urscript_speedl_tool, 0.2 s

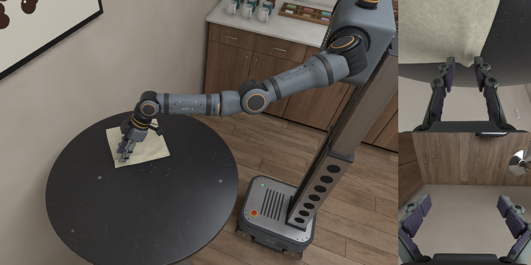R 371 490 1387, 0 100 0, -38 0 -93, 106. L -227 793 633, -46 87 -19, 38 0 -93, 33. Camera 1908, 4 73 69, 100 -5 0

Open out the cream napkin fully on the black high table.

speedl(in_tool([0.000, 0.000, 0.000, 0.00, 0.00, 0.00]), a=5) # right
rq_move(0) # right
speedl(in_tool([0.009, -0.020, 0.019, 0.00, -0.06, 0.00]), a=5) # left
rq_move(175) # left
